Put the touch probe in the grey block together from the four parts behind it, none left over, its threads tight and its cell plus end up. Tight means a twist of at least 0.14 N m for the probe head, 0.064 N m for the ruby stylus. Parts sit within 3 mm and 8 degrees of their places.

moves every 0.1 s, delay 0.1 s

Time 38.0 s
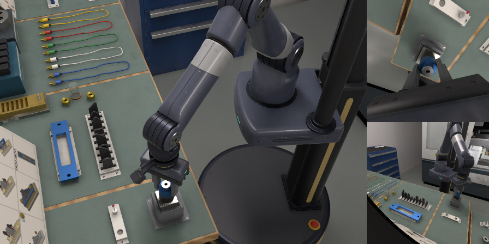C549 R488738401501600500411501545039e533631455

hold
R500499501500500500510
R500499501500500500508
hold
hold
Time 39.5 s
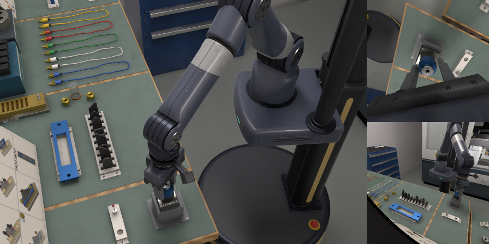C549 R488738401500600500457500410047e533631456

R501500501500441500500
R500499501500441500500
R500499501500440500500
R501499501500440500500
R501499501500441500500
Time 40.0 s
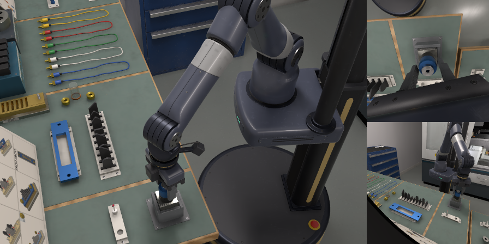C549 R488738401500600500563500422047e533631455

R500499501500441500500
R500500501500441500500
R501499501500441500500
R501499501500445501487
R500499501500465501500
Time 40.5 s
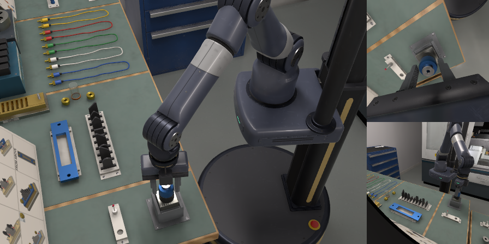C549 R488738401500600500595500531046e533631456

hold
hold
R500499501500504500500
R500499501500525500493
R500499501500547500500
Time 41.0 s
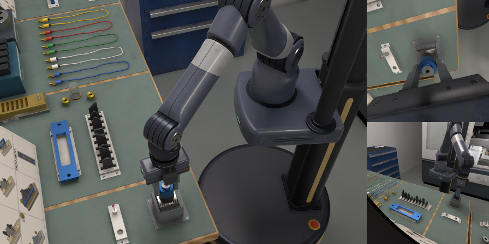C549 R488738401500600500597500525039e533631456

R500499501500555500504
R500499501500557500500
R500499501499558500500
R500499501499558500500
R500499501499558500500
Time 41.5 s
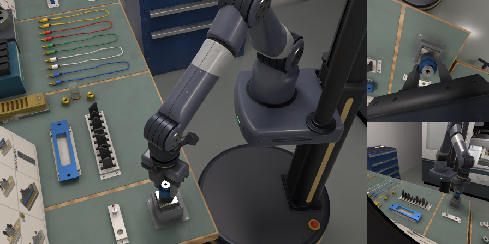C549 R488738401500600500575500434039e533631455

R500499500499558500500
R500499500499558500500
R500499500499558500500
R500499500499559500500
R500499500499557500500
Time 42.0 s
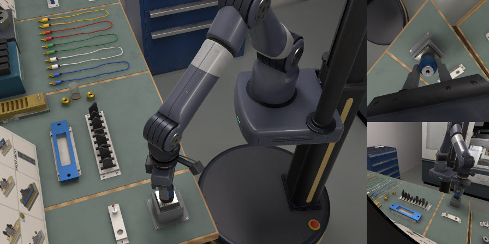C549 R488738401500600501466501406039e533631455

R500499501499553501500
R500499501499545501500
R500499501499538501500
R500499500499530500500
R500499500499524500500
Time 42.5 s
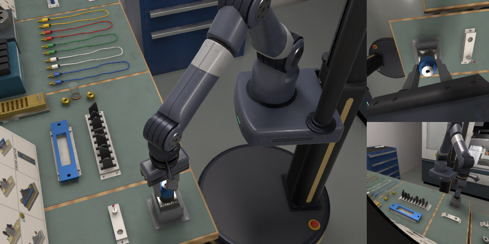C549 R489738401501600500408501460039e533631455

R500499500500518501500
R500499500500510501500
hold
R500499500499501500500
hold
